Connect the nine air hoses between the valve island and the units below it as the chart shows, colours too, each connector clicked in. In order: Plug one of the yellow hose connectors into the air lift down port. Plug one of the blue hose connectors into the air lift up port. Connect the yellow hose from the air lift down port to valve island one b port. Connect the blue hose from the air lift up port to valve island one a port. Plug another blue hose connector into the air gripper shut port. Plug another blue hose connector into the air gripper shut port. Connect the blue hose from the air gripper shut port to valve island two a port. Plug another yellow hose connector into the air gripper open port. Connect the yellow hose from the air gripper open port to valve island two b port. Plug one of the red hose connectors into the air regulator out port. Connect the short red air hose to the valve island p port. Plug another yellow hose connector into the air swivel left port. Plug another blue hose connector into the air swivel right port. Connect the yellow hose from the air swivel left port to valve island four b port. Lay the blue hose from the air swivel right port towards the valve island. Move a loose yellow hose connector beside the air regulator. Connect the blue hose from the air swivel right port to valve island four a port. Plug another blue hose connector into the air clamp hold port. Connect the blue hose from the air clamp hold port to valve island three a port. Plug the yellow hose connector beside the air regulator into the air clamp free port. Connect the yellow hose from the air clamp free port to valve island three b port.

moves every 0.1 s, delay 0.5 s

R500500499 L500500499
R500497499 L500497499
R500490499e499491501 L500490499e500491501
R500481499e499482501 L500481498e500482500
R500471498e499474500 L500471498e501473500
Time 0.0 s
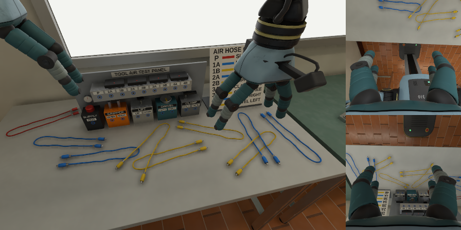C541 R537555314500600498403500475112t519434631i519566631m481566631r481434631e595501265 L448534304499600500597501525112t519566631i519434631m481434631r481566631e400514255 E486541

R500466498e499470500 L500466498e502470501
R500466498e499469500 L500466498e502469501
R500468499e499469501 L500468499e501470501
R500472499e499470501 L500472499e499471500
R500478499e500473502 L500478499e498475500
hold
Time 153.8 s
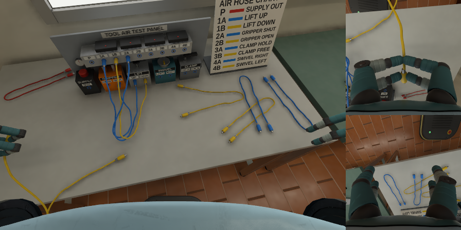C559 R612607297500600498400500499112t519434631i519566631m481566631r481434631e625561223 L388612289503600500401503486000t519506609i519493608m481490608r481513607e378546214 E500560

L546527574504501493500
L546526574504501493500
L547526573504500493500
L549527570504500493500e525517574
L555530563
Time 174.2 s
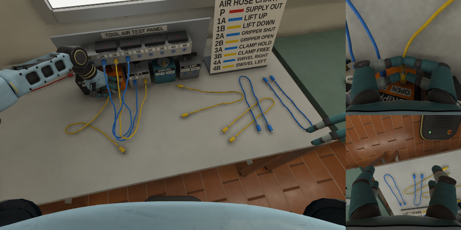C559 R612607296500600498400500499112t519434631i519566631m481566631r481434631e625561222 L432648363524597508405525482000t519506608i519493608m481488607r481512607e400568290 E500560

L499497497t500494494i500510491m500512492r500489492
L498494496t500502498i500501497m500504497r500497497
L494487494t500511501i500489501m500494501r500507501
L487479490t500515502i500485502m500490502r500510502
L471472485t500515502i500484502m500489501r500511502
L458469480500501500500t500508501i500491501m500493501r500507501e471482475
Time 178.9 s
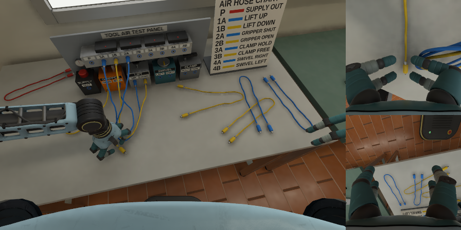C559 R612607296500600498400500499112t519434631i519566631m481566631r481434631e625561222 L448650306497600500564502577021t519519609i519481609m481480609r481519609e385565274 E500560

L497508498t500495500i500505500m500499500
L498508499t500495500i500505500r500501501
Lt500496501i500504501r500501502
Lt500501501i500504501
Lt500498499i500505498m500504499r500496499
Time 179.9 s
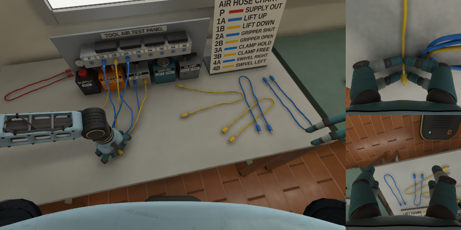C559 R612608297500600498400500499112t519434631i519566631m481566631r481434631e625561223 L447657305497600501564501577000t519507608i519492608m481487607r481515607e385568275 E500560

L500475499
L499470499
L499470499m500513491
L499474499
L499482498
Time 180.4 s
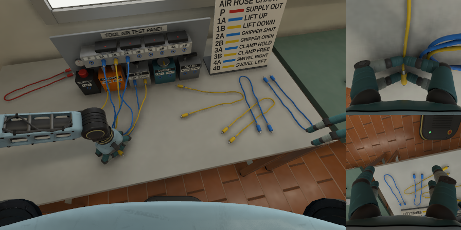C559 R612607296500600498400500499112t519434631i519566631m481566631r481434631e625561222 L447657304497600500564501577000t519507607i519493608m481489607r481513607e385568274 E500560

hold
hold
hold
hold
hold
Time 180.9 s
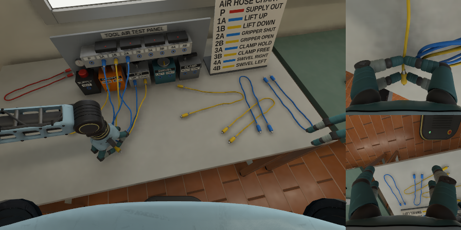C559 R612607296500600498400500499112t519434631i519566631m481566631r481434631e625561222 L447647304497600501564501577000t519507608i519494608m481489607r481513607e383564272 E500560

L503488500500493500500
L508475500500486499500
L514466503500476499500
L519463506500468499500e507492514
L521465512499462499500e511492520
L521466519499459499500
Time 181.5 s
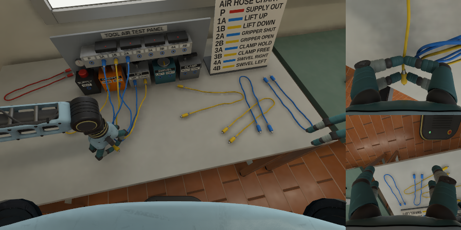C559 R612607296500600498400500499112t519434631i519566631m481566631r481434631e625561222 L447645304497600500564501577000t519507608i519494608m481490607r481513607e383563271 E500560

L520468526499458499500
L519469532500457499500
L519470538500457499500
L519471541500457499500
L518473544500457499500t500491494
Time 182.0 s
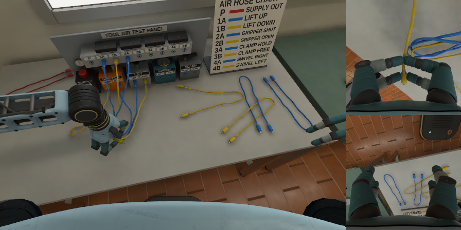C559 R612607296500600498400500499112t519434631i519566631m481566631r481434631e625561222 L452634306498600500538501592000t519506608i519494608m481490607r481513607e384561275 E500560

L517474546501457499500
L515477548501457499500
L514478549501457500500r500487491e528492524
L513480549501458500500i500513489e529490523
L512483549502458500500
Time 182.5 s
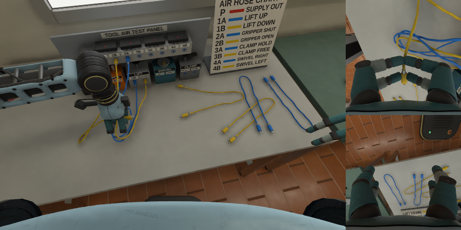C559 R612607296500600498400500499112t519434631i519566631m481566631r481434631e625561222 L459622318500600498483501598000t519506607i519494607m481490607r481513607e391559284 E500560

L511487548502457500500t500491493m500513490
L511492545502457500500
L511497541502457500500
L510501537502458500500
L509506531503459500500
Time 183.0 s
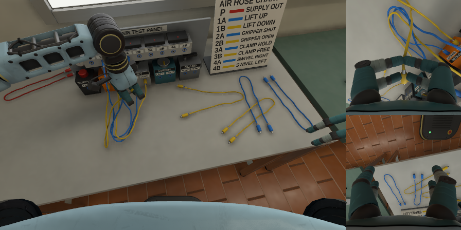C559 R612607296500600498400500499112t519434631i519566631m481566631r481434631e625561222 L465613336501600498432502573000t519506608i519494608m481490607r481513607e401556293 E500560

L507510525503462500500
L504514520502468500500
L502515516502475500500
L500512513501484500500
L498507512
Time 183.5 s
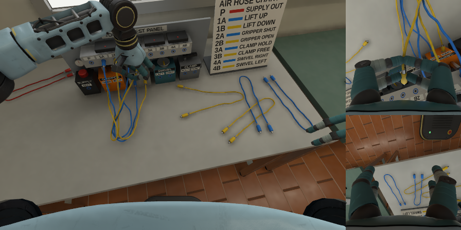C559 R612607296500600498400500499112t519434631i519566631m481566631r481434631e625561222 L469610353501600500403501526000t519506608i519494608m481490607r481513607e413555301 E500560

L497503510
L497501508501499500500
hold
hold
hold
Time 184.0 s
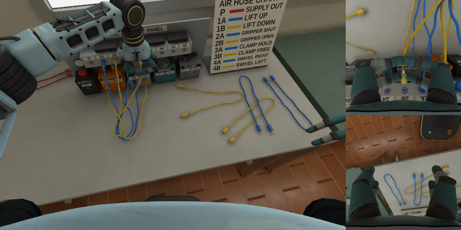C559 R612607296500600498400500499112t519434631i519566631m481566631r481434631e625561221 L471614361501600502401501485000t519506608i519494608m481490607r481513607e421558303 E500560

hold
L499499503
L499499507
L498499510
L497499511
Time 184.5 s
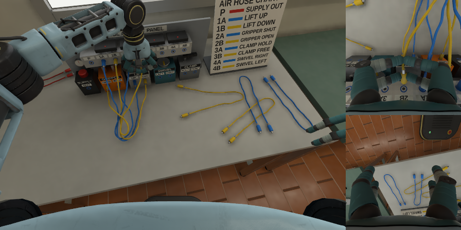C559 R612607296500600498400500499112t519434631i519566631m481566631r481434631e625561221 L471615365500600502402501482000t519506608i519494608m481490607r481513607e423558304 E500560

L496499512
L495499513
L496500513
L495500513
L496501512
L496502509
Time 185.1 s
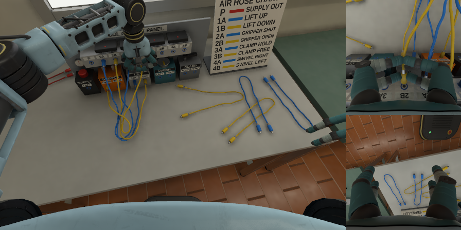C559 R612607296500600498400500499112t519434631i519566631m481566631r481434631e625561221 L470615367500600502402501482000t519506608i519494608m481490607r481513607e426558304 E500560

L497501507
L497500506
L497500504
L498501501
L498501499
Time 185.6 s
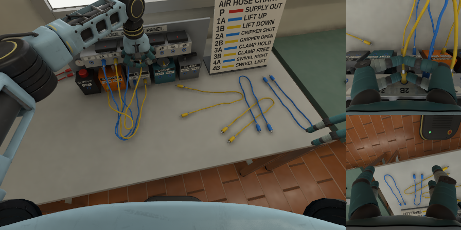C559 R612607297500600498400500499112t519434631i519566631m481566631r481434631e625561223 L469615372500600502402501482000t519506608i519494608m481490607r481512607e430558307 E500560

L499501498e497496500
L499501498
hold
hold
hold
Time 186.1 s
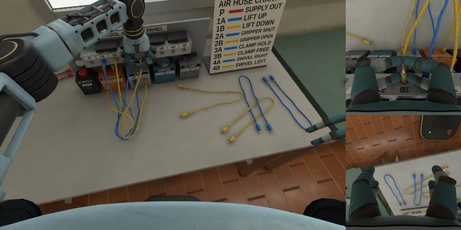C559 R612607297500600498400500499112t519434631i519566631m481566631r481434631e625561223 L469615373500600503402501482000t519506608i519494608m481490607r481512607e430558307 E500560

hold
L499500498
L499500497
hold
hold
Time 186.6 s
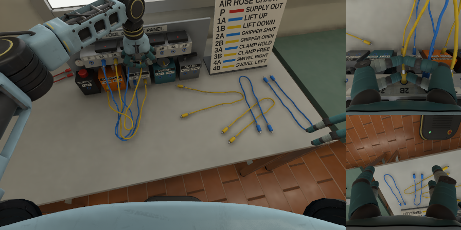C559 R612607296500600498400500499112t519434631i519566631m481566631r481434631e625561222 L470615371500600503402501482000t519506608i519494608m481490607r481512607e428556306 E500560

L499500497
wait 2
L500499497
L499496496t500497496i500507493m500508494r500492495
L497486494500501500500t500507499i500495498m500497499r500502499
L492477489500503500500t500513501i500486501m500489502r500509502
L479472479500509499500t500513502i500483502m500488502r500510502
L463476469500514499500t500511502i500487502m500490502
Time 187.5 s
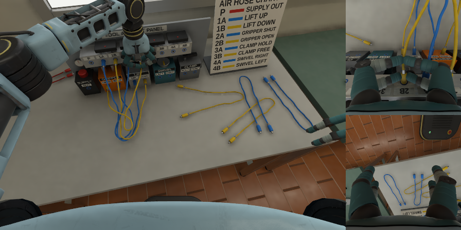C559 R612607296500600498400500499112t519434631i519566631m481566631r481434631e625561221 L470615370500600502402501482000t519506608i519494608m481490607r481512607e428556305 E500560

L446485460499519500500r500504501
L434494454499522500500i500498500
L428501450498524500500
L426508449498524500500e433500449
L426517451498524501500
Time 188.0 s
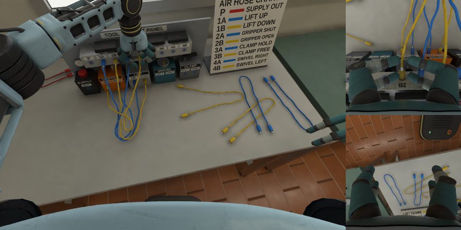C559 R612607296500600498400500499112t519434631i519566631m481566631r481434631e625561221 L468610368500600503401501485016t519516609i519484608m481483608r481518608e423554304 E500560

L428526455498522501500
L438540465498519500500
L449550477498516500500
L464553489498511501500
L477547498499507501500
